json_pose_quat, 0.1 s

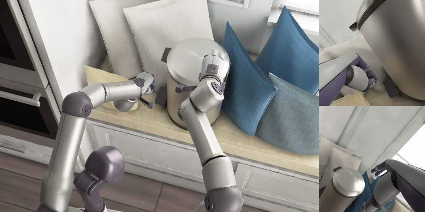R 526 -199 1225, 35 1 -94, 94 2 35, 106, tips 16 -12 136, 28 115 137, 6 116 138, -18 116 134. L 673 41 844, 32 -12 -94, -94 9 -33, 0, tips 16 -49 136, 23 -56 138, 5 -54 137, -12 -56 134. Camera -377 -267 2486, 51 13 -85, 24 -97 -1
{"right": {"position": [0.526, -0.199, 1.225], "rotation": [0.125, 0.688, 0.704, 0.128], "gripper": 0.106, "thumb": [0.016, -0.012, 0.136], "index": [0.028, 0.115, 0.137], "middle": [0.006, 0.116, 0.138], "ring": [-0.018, 0.116, 0.134]}, "left": {"position": [0.673, 0.041, 0.844], "rotation": [0.080, -0.654, 0.736, -0.156], "gripper": 0.000, "thumb": [0.016, -0.049, 0.136], "index": [0.023, -0.056, 0.138], "middle": [0.005, -0.054, 0.137], "ring": [-0.012, -0.056, 0.134]}}

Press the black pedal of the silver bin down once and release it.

{"right": {"middle": [0.005, 0.116, 0.138]}, "left": {"position": [0.699, 0.031, 0.810], "rotation": [0.081, -0.655, 0.735, -0.157], "thumb": [0.021, -0.076, 0.122], "index": [0.021, -0.037, 0.129], "middle": [0.005, -0.046, 0.133], "ring": [-0.013, -0.056, 0.134]}}
